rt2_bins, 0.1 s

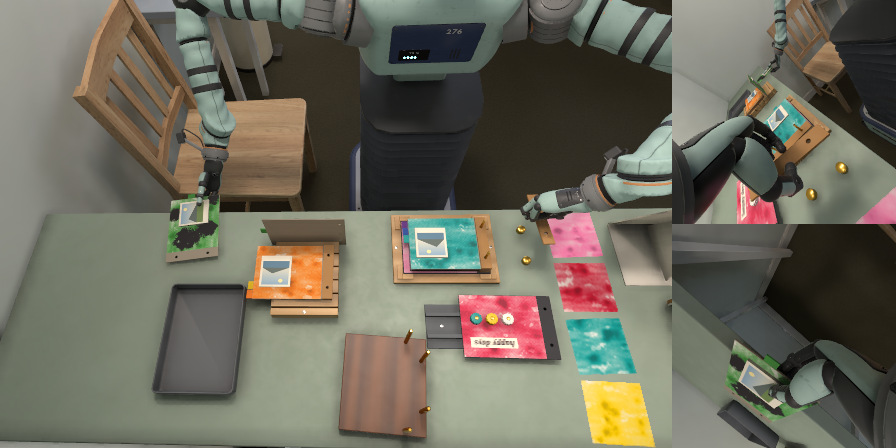R 395 -549 0, 98 -13 14, 14 -1 -99, 1, tips 13 31 104, 20 45 105, 6 45 104. L 501 192 117, 0 0 -100, 0 100 0, 9, tips 15 -23 91, 15 -53 92, 5 -37 55. Base. Camera 892 -164 883, -45 -6 -89, -2 100 -5

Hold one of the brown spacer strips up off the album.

0 128 128 128 128 128 128 255 126 122 130 129 130 129 129 130 130 128 128 128 128 128 128 255 128 128 128 128 128 128 128 128 128 128 128 128
